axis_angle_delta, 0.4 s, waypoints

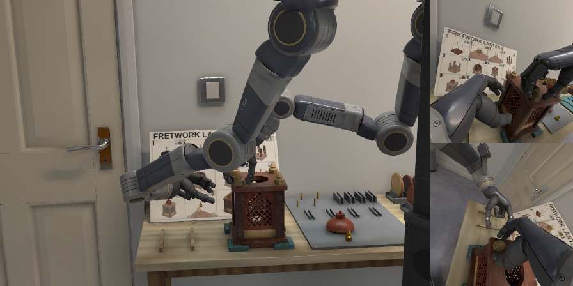R 444 106 186, 0 -1 -100, 82 57 -1, 35, tips 15 22 124, 23 71 126, 6 71 125, -10 41 64, -21 39 57. L 502 165 144, -35 -80 -49, -84 50 -22, 51, tips 15 -14 125, 24 -80 126, 6 -80 126, -10 -40 66, -21 -39 59. Base. Camera -661 887 581, 82 -53 -21, -54 -84 -3

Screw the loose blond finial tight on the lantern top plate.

right position: 0.2 0.0 -0.1; rotation: 0.00 0.00 1.00 49.8; thumb: 0.0 0.0 0.0; index: 0.0 0.0 0.0; middle: 0.0 0.0 0.0; ring: 0.0 0.0 0.3; little: 0.0 0.0 0.2
left gripper: 5.1; thumb: 0.0 0.0 0.0; index: 0.0 0.0 0.0; middle: 0.0 0.0 0.0; ring: 0.0 0.0 0.0; little: 0.0 0.0 0.0
base: 0.0 0.0 0.0
